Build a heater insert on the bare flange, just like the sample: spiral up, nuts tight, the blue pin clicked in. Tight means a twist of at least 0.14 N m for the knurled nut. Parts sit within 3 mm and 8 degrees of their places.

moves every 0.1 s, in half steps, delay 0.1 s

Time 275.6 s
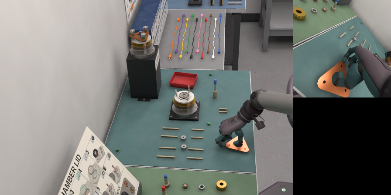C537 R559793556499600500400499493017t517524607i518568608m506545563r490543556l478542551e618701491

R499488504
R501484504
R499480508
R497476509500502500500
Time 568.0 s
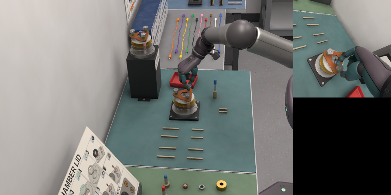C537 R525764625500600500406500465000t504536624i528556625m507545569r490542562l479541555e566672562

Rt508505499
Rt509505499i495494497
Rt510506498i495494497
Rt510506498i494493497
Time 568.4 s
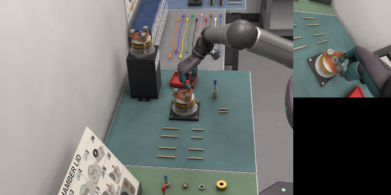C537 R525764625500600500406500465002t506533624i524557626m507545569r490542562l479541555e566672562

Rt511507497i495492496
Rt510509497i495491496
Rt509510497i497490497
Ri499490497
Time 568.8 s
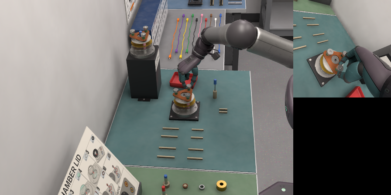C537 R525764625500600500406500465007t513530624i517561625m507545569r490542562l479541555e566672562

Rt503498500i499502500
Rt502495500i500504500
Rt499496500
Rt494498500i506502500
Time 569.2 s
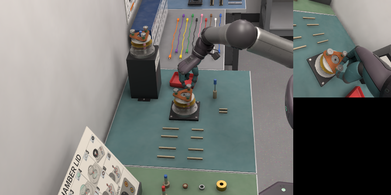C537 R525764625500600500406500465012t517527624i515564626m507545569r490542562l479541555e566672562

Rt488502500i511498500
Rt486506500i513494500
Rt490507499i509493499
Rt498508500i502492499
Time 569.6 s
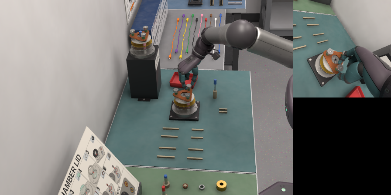C537 R525764625500600500406500465008t504529624i528561626m507545569r490542562l479541555e566672562

Rt505510499i496491498
Rt508510499i494490497
Rt508506500i495492498
Rt508505499
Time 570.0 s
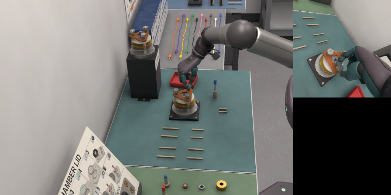C537 R525764625500600500406500465001t504535624i527556626m507545569r490542562l479541555e566672562

Rt508505499i495493497
Rt509506498i494493496
Rt510506498i494493496
Rt511507498i494492497
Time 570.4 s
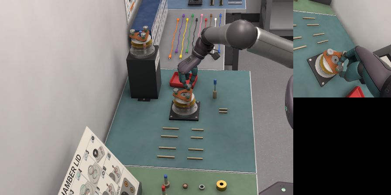C537 R525764624500600500406500465005t507532624i522559626m507545569r490542562l479541555e566672562

Rt511508498i495491497
Rt510510497
Rt508511497
Rt504500499i499500499
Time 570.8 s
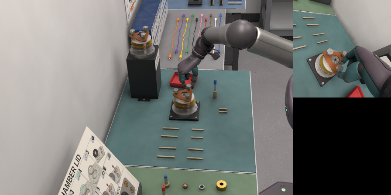C537 R525764625500600500406500465008t514530625i516561626m507545569r490542562l479541555e566672562

Rt503496499i499503499
Ri499503499
Rt497497500i503502500
Rt490500500i509499500
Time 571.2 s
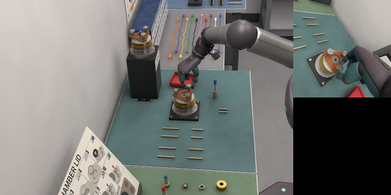C537 R525764625500600500406500465013t516526624i516565625m507545569r490542562l479541555e566672562

Rt486504500i513496500
Rt487507500i511494500
Rt494508500i505493499
Rt502509500i498491499
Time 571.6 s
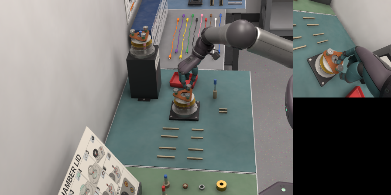C537 R525764625500600500406500465005t501532624i529559625m507545569r490542562l479541555e566672562

Rt508511499i495489497
Rt510507500i495491498
Ri495493498
Rt509505499i495493497
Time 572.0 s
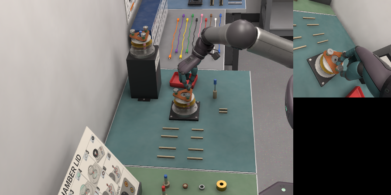C537 R525764625500600500406500465001t504534625i527557626m507545569r490542562l479541555e566672562

Rt509506498i494493497
Rt510507497
Rt510507497i494492496
Rt510508497i495491496
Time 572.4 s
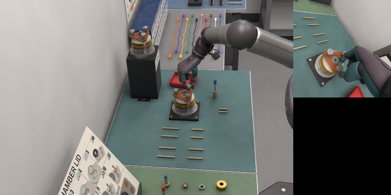C537 R525764625500600500406500465005t509531624i522559626m507545569r490542562l479541555e566672562

Rt509509497i495491496
Ri498490497
Rt503500500i498500500
Rt502497500i499502500
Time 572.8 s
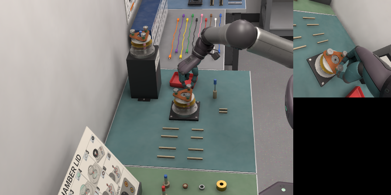C537 R525764625500600500406500465008t516530624i516561626m507545569r490542562l479541555e566672562

Rt502495500i500504500
Rt499496500i501503500
Rt493499500i507501500
Rt487503500i512497500
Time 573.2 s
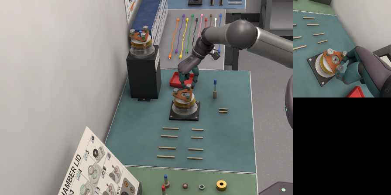C537 R525764625500600500406500465014t515526624i517565626m507545569r490542562l479541555e566672562

Rt486507500i513494500
Rt491507500i507493499
Rt499509500i500492499
Rt506510499i495490497
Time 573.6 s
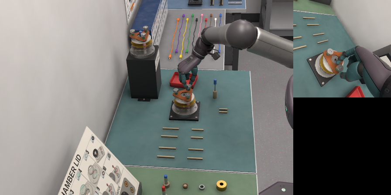C537 R525764625500600500406500465002t502533624i529557625m507545569r490542562l479541555e566672562

Rt508510498i494490497
Rt509505499i496493498
hold
Rt509505499i495493497
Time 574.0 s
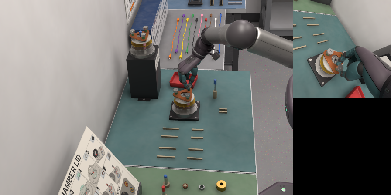C537 R525764625500600500406500465001t505535624i527556626m507545569r490542562l479541555e566672562

Rt509505499
Rt510506498i494493496
Rt511507498i495492497
Rt511508497i495492497
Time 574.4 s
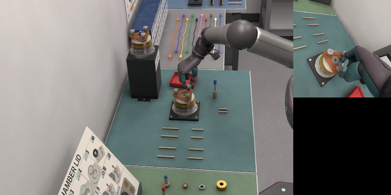C537 R525764625500600500406500465006t509531624i521559626m507545569r490542562l479541555e566672562

Ri496491497
Rt508510497
Rt503499500i498501500
Rt502496500i499504500
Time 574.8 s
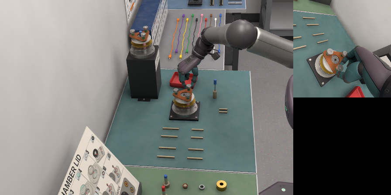C537 R525764625500600500406500465008t516530624i515561626m507545569r490542562l479541555e566672562

hold
R502500501t495497499i504502499
Rt489501500i510499500
Rt485505500i513495500
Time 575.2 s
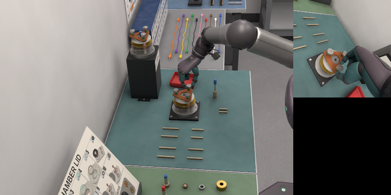C537 R525764625500600500406500465013t512526624i520564625m507545569r490542562l479541555e566672562

Rt489507500i511493500
Rt496508500i504492499
Rt504509499i497491498
Rt508510499i494490497
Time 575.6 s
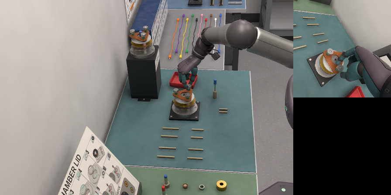C537 R525764625500600500406500465001t503535624i529556625m507545569r490542562l479541555e566672562

Rt509506500i495492498
Ri495493498
Rt509506499i495493497
Ri495493496
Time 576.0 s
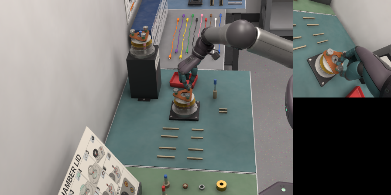C537 R525764625500600500406500465002t505534625i526557626m507545569r490542562l479541555e566672562

Rt511506497i495493496
Rt511507497i494492496
Rt511508497i494492497
Rt510509497
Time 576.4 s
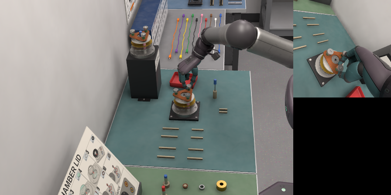C537 R525764625500600500406500465007t511530624i519560625m507545569r490542562l479541555e566672562

hold
Rt504500500i498500500
Rt503497500i499503500
Rt503496500i499504500
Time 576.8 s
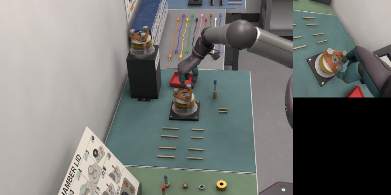C537 R525764625500600500406500465010t515528624i515563626m507545569r490542562l479541555e566672562

Rt498497500i502502500
Rt492500500i508500500
Rt486504500i512496500
Rt486507500i512494500
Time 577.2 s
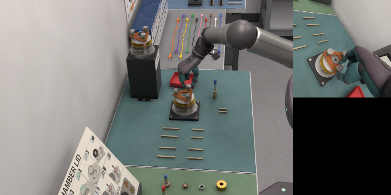C537 R525764625500600500406500465012t509527624i523564626m507545569r490542562l479541555e566672562

Rt493507500i507493499
Rt501509499i499491498
Rt508510499i495490497
Rt508510498i494490497
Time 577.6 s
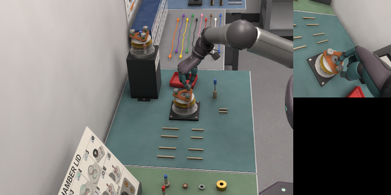C537 R525764625500600500406500465000t503535624i528556625m507545569r490542562l479541555e566672562

Rt508506500i495492498
Rt509505499i495493497
Rt510505499i495493497
Rt511506498i495493496
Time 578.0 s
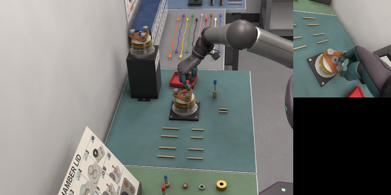C537 R525764625500600500406500465003t505533624i525558626m507545569r490542562l479541555e566672562

Rt511507498i494492497
Rt510508497i494492496
Rt509509497i495491497
Rt508510497
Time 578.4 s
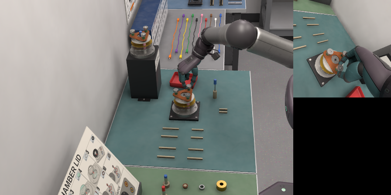C537 R525764625500600500406500465007t513530624i517561626m507545569r490542562l479541555e566672562

hold
Rt502498500i499501500
Rt501495500i499504500
Rt499495500i500504500
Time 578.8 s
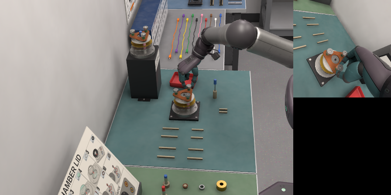C537 R525764625500600500406500465010t517528624i515563626m507545569r490542562l479541555e566672562

Rt494498500i505502500
Rt488502500i511498500
Rt486506500i513494500
Rt490507499i509493499
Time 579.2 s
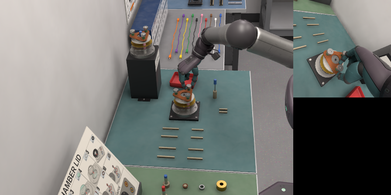C537 R525764625500600500406500465010t506528625i526562626m507545569r490542562l479541555e566672562

Rt498508500i502492499
Rt505510499i496491498
Rt508510499i494490497
Rt508506500i495493498
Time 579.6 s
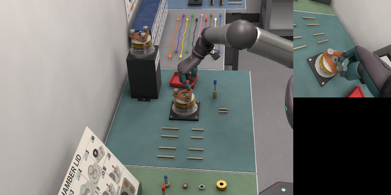C537 R525764625500600500406500465000t504536624i527556625m507545569r490542562l479541555e566672562

Rt508505499
Rt509505499i496493497
Rt509506498i495493497
Rt510506498i495493497
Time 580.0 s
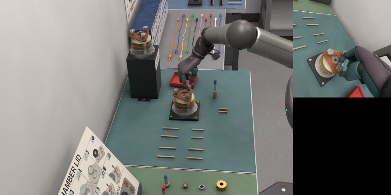C537 R525764625500600500406500465003t506533624i524558626m507545569r490542562l479541555e566672562

Rt511507497i495492496
Rt510508497i495492496
Rt509509497
Rt508510497i498490497
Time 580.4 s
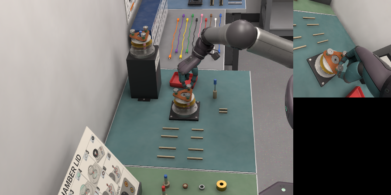C537 R525764625500600500406500465007t513530624i517561625m507545569r490542562l479541555e566672562

Rt504499500i499501500
Rt503496500i499503500
Rt501496500i499504500
Rt496497500i503502500
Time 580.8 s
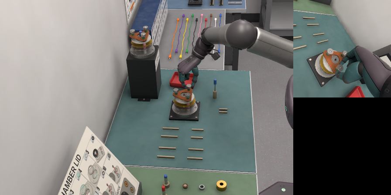C537 R525764625500600500406500465012t517527624i515564625m507545569r490542562l479541555e566672562

Rt490500500i509500500
Rt486504500i513496500
Rt487507500i511494500
Rt495508499i505493499
